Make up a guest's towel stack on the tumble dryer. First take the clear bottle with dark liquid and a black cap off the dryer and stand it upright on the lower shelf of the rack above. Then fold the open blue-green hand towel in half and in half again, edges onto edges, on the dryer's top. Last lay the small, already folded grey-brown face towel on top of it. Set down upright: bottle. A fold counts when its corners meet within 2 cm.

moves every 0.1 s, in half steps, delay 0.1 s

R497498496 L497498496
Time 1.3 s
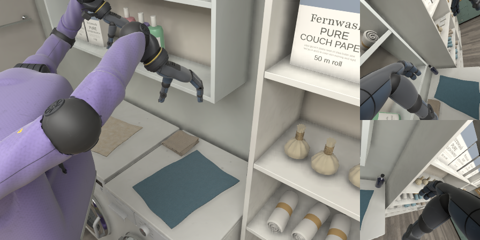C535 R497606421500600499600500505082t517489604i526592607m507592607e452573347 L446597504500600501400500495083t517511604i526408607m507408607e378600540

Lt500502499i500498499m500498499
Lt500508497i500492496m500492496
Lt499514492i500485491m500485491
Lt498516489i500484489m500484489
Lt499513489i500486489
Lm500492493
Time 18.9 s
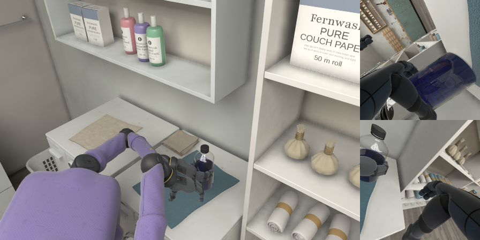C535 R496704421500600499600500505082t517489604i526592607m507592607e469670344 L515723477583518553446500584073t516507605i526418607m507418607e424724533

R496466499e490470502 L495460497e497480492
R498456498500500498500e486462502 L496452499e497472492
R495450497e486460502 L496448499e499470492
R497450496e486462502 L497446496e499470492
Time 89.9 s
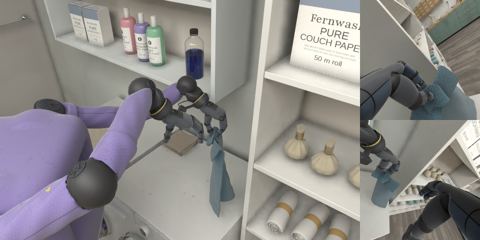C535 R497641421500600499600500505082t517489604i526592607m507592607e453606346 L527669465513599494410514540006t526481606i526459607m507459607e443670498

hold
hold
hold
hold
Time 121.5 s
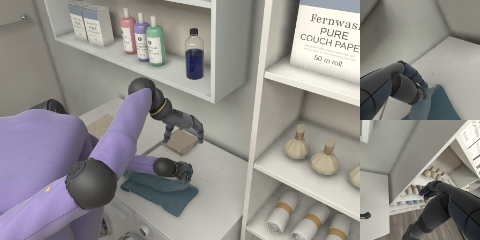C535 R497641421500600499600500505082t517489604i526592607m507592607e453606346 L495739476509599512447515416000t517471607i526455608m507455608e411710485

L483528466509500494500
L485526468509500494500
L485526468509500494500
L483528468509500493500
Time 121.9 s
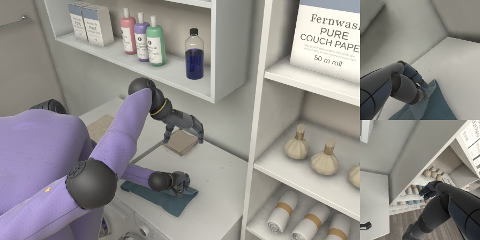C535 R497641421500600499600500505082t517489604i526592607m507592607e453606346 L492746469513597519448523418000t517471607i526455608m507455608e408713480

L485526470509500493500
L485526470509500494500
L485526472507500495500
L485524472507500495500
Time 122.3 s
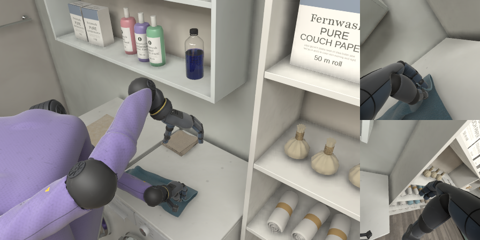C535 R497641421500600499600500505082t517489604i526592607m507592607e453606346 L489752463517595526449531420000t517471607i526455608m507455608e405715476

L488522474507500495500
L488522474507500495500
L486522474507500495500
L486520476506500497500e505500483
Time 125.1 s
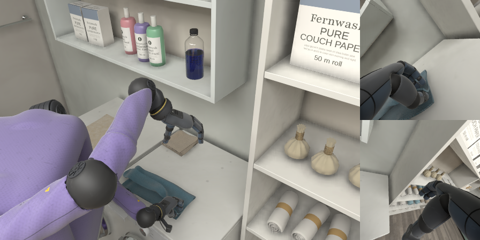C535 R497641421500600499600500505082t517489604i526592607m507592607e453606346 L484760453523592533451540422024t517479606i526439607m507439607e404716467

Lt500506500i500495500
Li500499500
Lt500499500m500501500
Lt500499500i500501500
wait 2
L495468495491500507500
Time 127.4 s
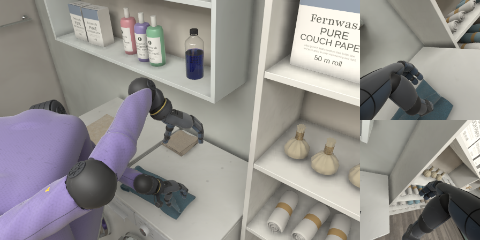C535 R497641421500600499600500505082t517489604i526592607m507592607e453606346 L485746457512599511417516446051t517493606i526427607m507427607e400714486

L505498517498534502500
L505500517498536502500e499474555
L505500517499536504500e503470554
L505498517499536504500
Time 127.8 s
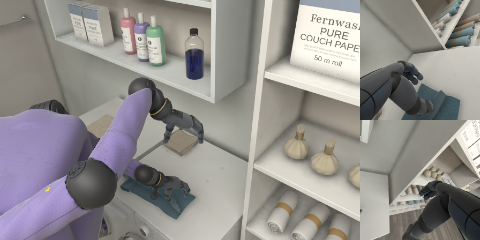C535 R497641421500600499600500505082t517489604i526592607m507592607e453606346 L486746461512599507405513470051t517493606i526427607m507427607e399709497

L505498517499536504500
L504498515501534504500
L504500515500534502500
L504500515498536502500
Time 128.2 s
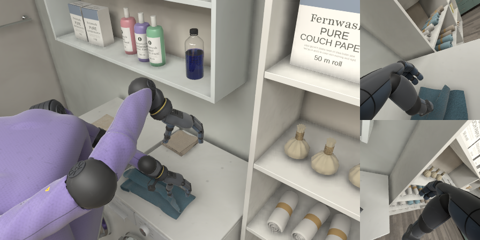C535 R497641421500600499600500505082t517489604i526592607m507592607e453606346 L487747465510599504401510497051t517493606i526427607m507427607e400702507

L505498517499536504500
L503498518499536504500
L504498515499534504500
L504498515499534504500
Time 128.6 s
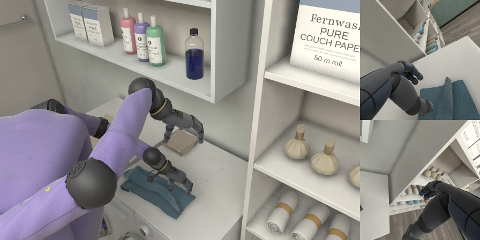C535 R497641421500600499600500505082t517489604i526592607m507592607e453606346 L489747469507600501403507524051t517493606i526427607m507427607e401694516

L504500515499536504500
L505500517500536502500
L505498517500534502500
L504498515499532504500
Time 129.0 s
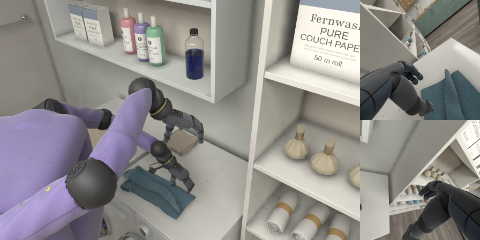C535 R497641421500600499600500505082t517489604i526592607m507592607e453606346 L490748473504600499413504549051t517493606i526427607m507427607e406687520

L503498508498520502500
L500496500
hold
hold
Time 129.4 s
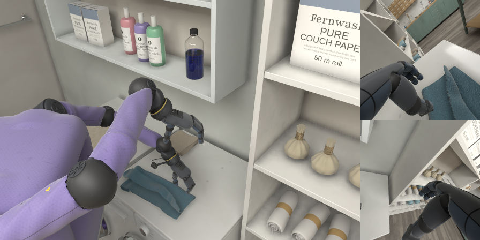C535 R497641421500600499600500505082t517489604i526592607m507592607e453606346 L491748475503600498420503559051t517493606i526427607m507427607e409684521

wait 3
L497496494
hold
hold
L498498498
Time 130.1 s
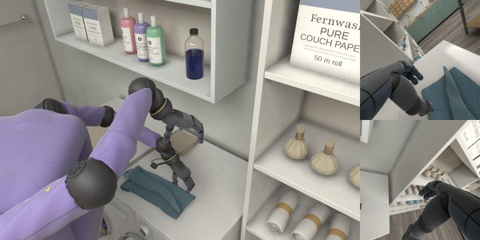C535 R497641421500600499600500505082t517489604i526592607m507592607e453606346 L491748475502600498420503559051t517493606i526427607m507427607e409684521

hold
L496508499500502500500
L493530497502506500500
L491544495502508500500
L491544495500508500500
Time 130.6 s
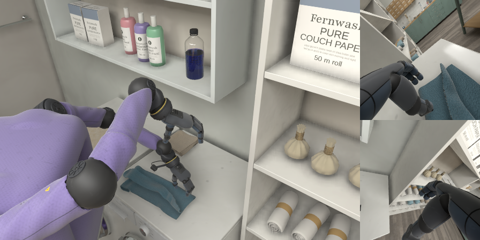C535 R497641421500600499600500505082t517489604i526592607m507592607e453606346 L490753474502600498421503562051t517493606i526427607m507427607e409685520

L488534490
L483522484500502500500
L483514482
L485510484
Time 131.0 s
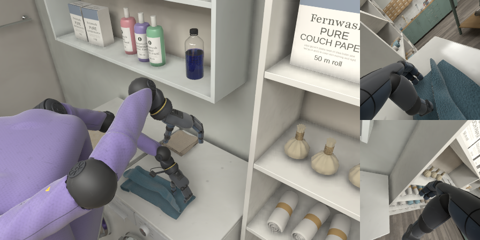C535 R497641421500600499600500505082t517489604i526592607m507592607e453606346 L488760472502600498423503564051t517493606i526427607m507427607e409688518

L490512489
L495514493
L495510495
L495504497
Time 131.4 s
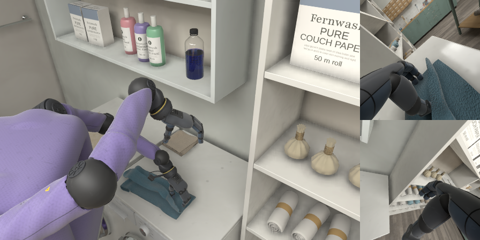C535 R497641421500600499600500505082t517489604i526592607m507592607e453606346 L486763471502600498423503564052t517494605i526427607m507427607e408690517

hold
Li500499500m500499500
hold
L494502499t501493500i500505500m500505500
L492502501t501494500
L492502501
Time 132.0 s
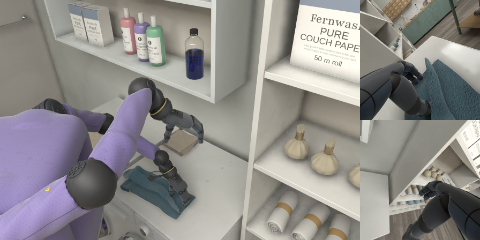C535 R497641421500600499600500505082t517489604i526592607m507592607e453606346 L486763471502600498423503564049t516493605i526428607m507428607e408690516

L492502501t501495500i500505500m500505500
L492502503t501495500i500505500m500505500
L490502504t501495500i500505500m500505500
Lt500495500i500505500m500505500
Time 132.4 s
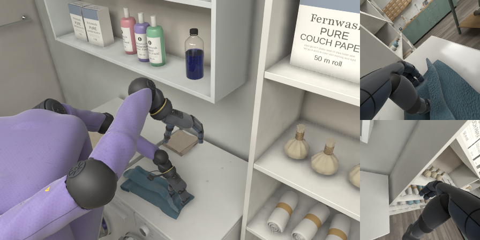C535 R497641421500600499600500505082t517489604i526592607m507592607e453606346 L485763471502600498424503564040t517489605i526433607m507433607e407690517

L492502501t500496500i500505500m500505500
L492502501t500496500i500505500m500505500
L490502504t500496500i500505500m500505500
Lt500496500i500505500m500505500
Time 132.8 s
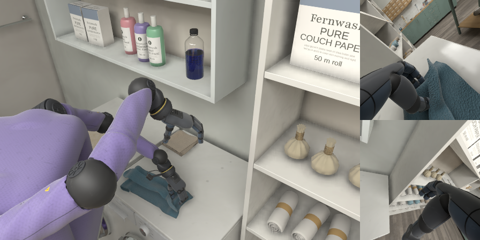C535 R497641421500600499600500505082t517489604i526592607m507592607e453606346 L484763472502600498423503564031t516485605i526439607m507439607e407689518

L492502503t501496501i500505500m500505500
L490502504t501496500i500505500m500505500
L490502504t500496500i500505500m500505500
L490504504t500495500i500505500m500505500
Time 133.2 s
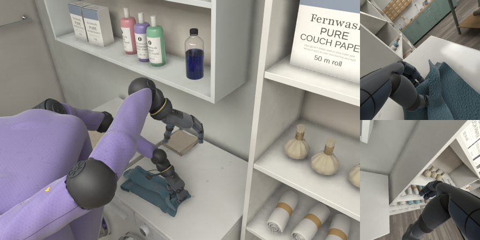C535 R497641421500600499600500505082t517489604i526592607m507592607e453606346 L483763473502600498424503564021t517480605i526444607m507444607e406689519

Li500506500m500506500e503496504
L490502504t500496500i500506500m500506500
L490502504t501495500i500506500m500506500
L490504504t501494500i500507499m500507499
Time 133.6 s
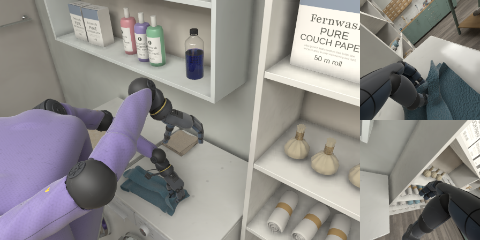C535 R497641421500600499600500505082t517489604i526592607m507592607e453606347 L483763473502600498423503564014t516478606i526449607m507449607e406688520

L490504504t501493500i500507499m500507499
L490504504t501492498i500506497m500505498
Lt503478493i500515493m500510496
Lt504467486i500523487m500514493
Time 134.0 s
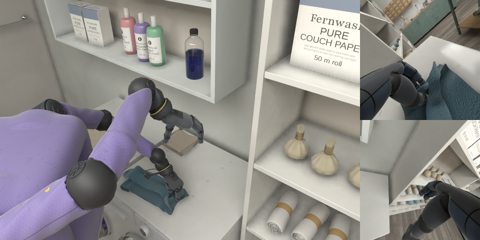C535 R497641421500600499600500505082t517489604i526592607m507592607e453606347 L482763474502600498423503564010t516477606i526451608m507451608e405688520

Lt505464483i500524485m500515492
L494504501t505466484m500514493
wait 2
L494492501t505466484i500523486m500514493
L492472501
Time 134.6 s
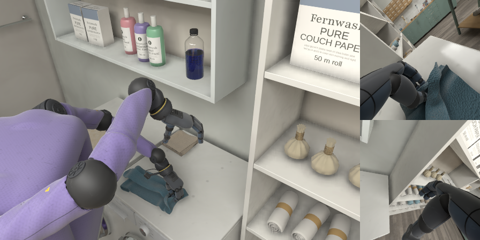C535 R497641421500600499600500505082t517489604i526592607m507592607e453606347 L482763474502600498423503564005t516474606i526453607m507453607e405688520

L492454503
L490442504
L485434510m500515493
L477428518500500498500t505465484
